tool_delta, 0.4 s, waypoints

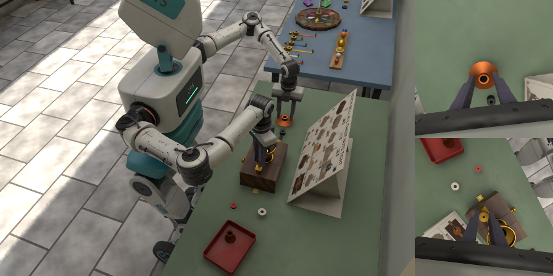R 110 939 808, 0 100 0, -41 0 91, 23. L 269 1059 1168, 0 100 0, 92 0 -38, 47. Base. Camera 1093, -6 71 71, 100 8 0

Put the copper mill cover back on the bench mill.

R500500516500500498489 L499500501500500501500 B500500500
